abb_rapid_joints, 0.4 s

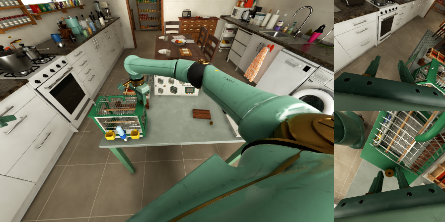R joints 85 22 -87 61 116 -103 144, 581 -177 263, 0 0 -100, 96 28 0, 34. L joints 85 60 -87 101 55 -57 -104, 628 331 375, 82 0 -57, 0 -100 1, 50. Torso joints 438. Base. Head -33 47. Camera 103 -43 694, 57 -36 -74, -54 -84 0
T_ROB_R: MoveAbsJ [84.7,22.3,-87.3,60.7,115.7,-103.4,144.3], vmax, fine, tool0;
T_ROB_R: g_MoveTo 34.4;
T_ROB_L: MoveAbsJ [84.5,59.9,-86.6,100.9,54.9,-57.5,-104.4], vmax, fine, tool0;
T_ROB_L: g_MoveTo 49.7;
Set_torso [437.5];
Set_base [0.0,0.0,0.0];
Set_head [-32.5,47.4];

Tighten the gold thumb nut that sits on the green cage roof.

T_ROB_R: MoveAbsJ [81.4,21.8,-80.3,60.4,112.6,-108.0,94.7], vmax, fine, tool0;
Set_base [-0.2,-0.1,0.0];
